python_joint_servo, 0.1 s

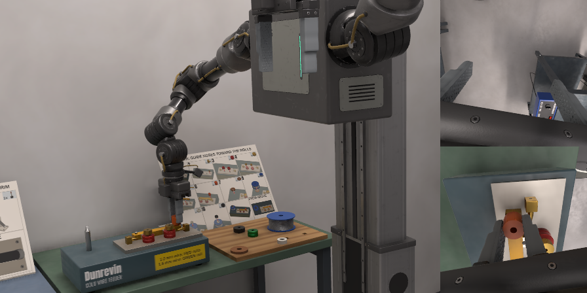R joints 18 73 -60 114 -57 -31 102, 270 -457 897, 0 0 -100, -26 97 0, 25. L joints -13 136 17 108 -72 42 127, 411 482 1386, 0 0 -100, 0 100 0, 110. Torso joints 935. Base. Camera 848 1226 1417, -40 -90 -17, -91 41 -5
right.servo_j([0.323, 1.270, -1.052, 1.991, -1.003, -0.539, 1.772])
right.gripper.move(0.025)
left.servo_j([-0.224, 2.375, 0.291, 1.879, -1.258, 0.726, 2.214])
left.gripper.move(0.110)
torso.move(0.935)
base.move(0.000, 0.000, 0.000)

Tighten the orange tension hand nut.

right.servo_j([0.324, 1.270, -1.053, 1.990, -1.003, -0.539, 1.756])
right.gripper.move(0.000)
